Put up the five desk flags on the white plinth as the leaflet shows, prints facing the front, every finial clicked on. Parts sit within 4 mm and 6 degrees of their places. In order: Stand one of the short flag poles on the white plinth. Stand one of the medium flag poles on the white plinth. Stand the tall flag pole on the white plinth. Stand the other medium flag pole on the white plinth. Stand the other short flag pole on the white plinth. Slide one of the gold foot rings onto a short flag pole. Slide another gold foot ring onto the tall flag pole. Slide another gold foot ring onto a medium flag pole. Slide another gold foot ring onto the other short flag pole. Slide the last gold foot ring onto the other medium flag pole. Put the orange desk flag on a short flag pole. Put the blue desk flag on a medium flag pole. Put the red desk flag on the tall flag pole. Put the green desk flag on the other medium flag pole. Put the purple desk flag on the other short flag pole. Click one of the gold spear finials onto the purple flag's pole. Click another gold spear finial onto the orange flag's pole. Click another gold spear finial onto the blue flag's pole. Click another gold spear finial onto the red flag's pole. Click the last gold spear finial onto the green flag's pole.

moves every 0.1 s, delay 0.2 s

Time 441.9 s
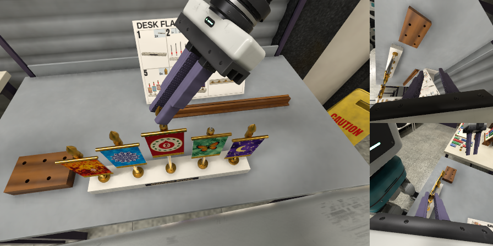C554 R490559297441576472456499590017e603510301 L385571314545574549426501567051e366531207 E490555

R500504500
hold
hold
hold
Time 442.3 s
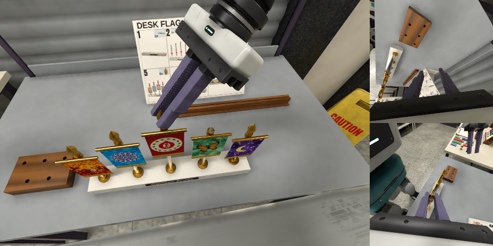C554 R490561297442576472456499590017e603511301 L385571314545574549426501567051e366531207 E490555

R500500501
hold
R500501501
R499501501
R499501500
R500502499
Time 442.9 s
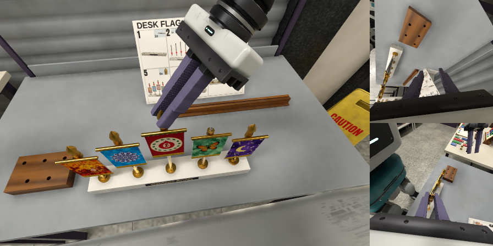C554 R490561297442576472456499590017e603512301 L385571314545574549426501567051e366531207 E490555

hold
hold
hold
hold
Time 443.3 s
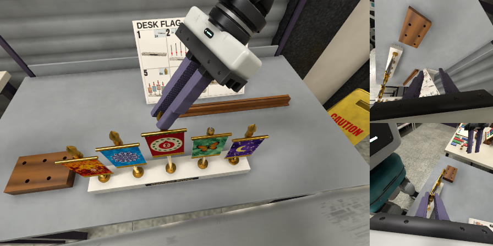C554 R490562297442576472456499590017e603512301 L385571314545574549426501567051e366531207 E490555

hold
R500500501
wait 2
R501500500
R501501500
hold
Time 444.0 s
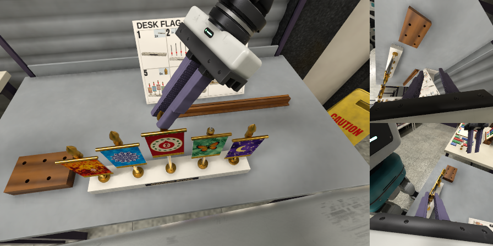C554 R490562297442576472456499590017e603512301 L385571314545574549426501567051e366531207 E490555

R500501500
R500501500
hold
R500501501
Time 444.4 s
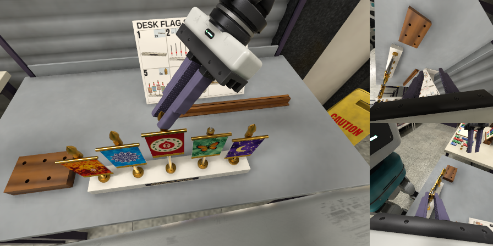C554 R490562297442576472456499590017e603512301 L385571314545574549426501567051e366531207 E490555

hold
R500502500
hold
R500501500
R500501500
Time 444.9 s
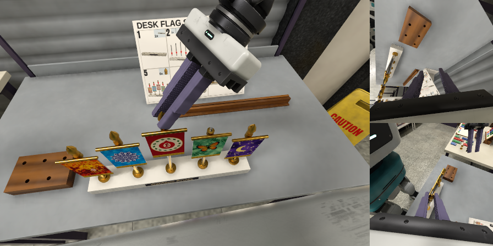C554 R490563297442576472456499590017e603512301 L385571314545574549426501567051e366531207 E490555

R500502500
hold
hold
R500500499
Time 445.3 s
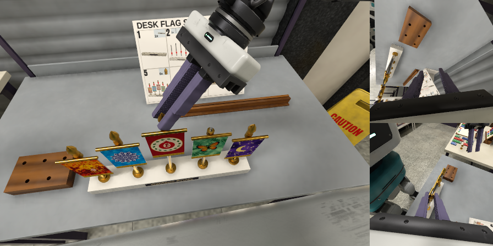C554 R490564297442576472456499590017e603513301 L385571314545574549426501567051e366531207 E490555

hold
hold
hold
hold
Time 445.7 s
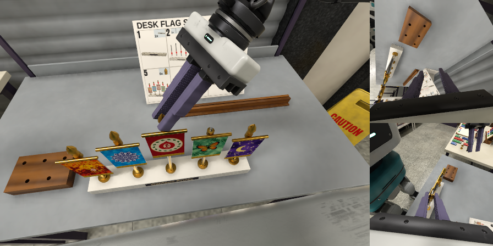C554 R490564297442576472456499590017e603513301 L385571314545574549426501567051e366531207 E490555

R500501500
hold
R500500501
R500500501
R500501501
R500502501
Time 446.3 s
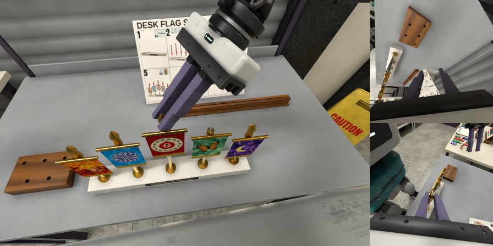C554 R490564297442576472456499590017e603513301 L385571314545574549426501567051e366531207 E490555

hold
R500503500
R500504500
R500504500
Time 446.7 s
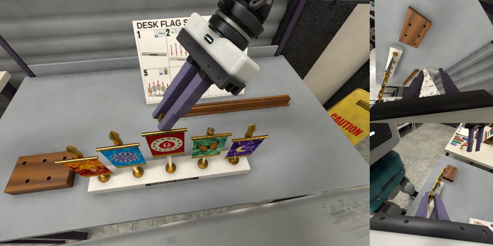C554 R490564297441576472456499590017e603513301 L385571314545574549426501567051e366531207 E490555

R500505501
R501506501
hold
R501507500
R500508500
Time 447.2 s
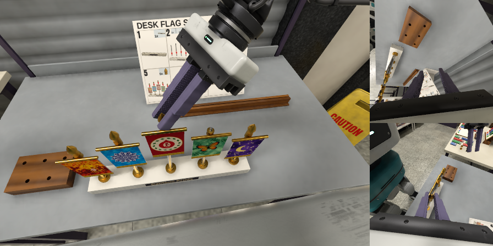C554 R490564298441576472456499590017e603514301 L385571314545574549426501567051e366531207 E490555

hold
R501508499500500498500
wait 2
R501504500
R501501500
R500498499
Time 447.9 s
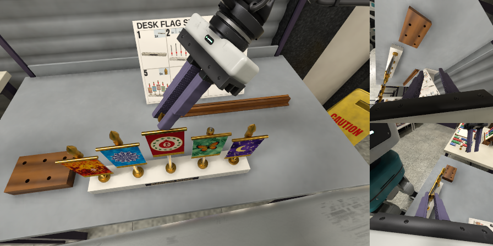C554 R490564298440576473457499590017e604514301 L385571314545574549426501567051e366531207 E490555

R500496499
R500496499
hold
hold
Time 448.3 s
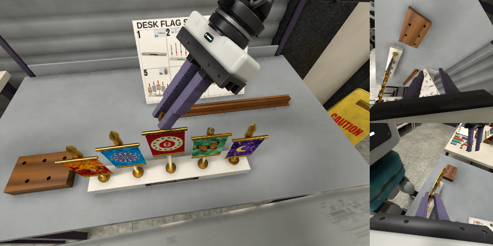C554 R490564298442576473457499590017e603513301 L385571314545574549426501567051e366531207 E490555

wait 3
R500501500
hold
R500502500
Re500497500
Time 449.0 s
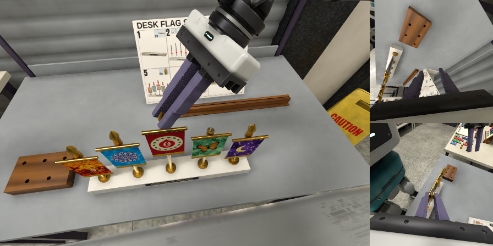C554 R490563298442576473457499590017e603513301 L385571314545574549426501567051e366531207 E490555

R500502500
R500502500
R500502500
R500502500
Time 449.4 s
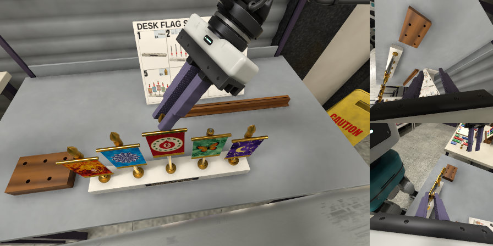C554 R490565298442576472456499590017e603513301 L385572314545574549426501567051e366531207 E490555

hold
R500500500
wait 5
R500500500500500500524
hold
hold
hold
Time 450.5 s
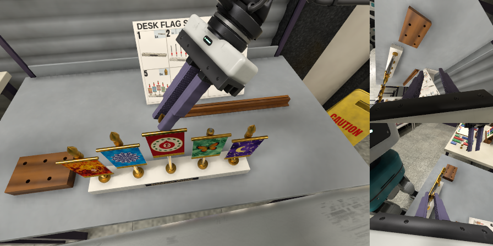C554 R490565298442576472456499590017e603513301 L385572314545574549426501567051e366531207 E490555

hold
hold
R500497501
R500487501
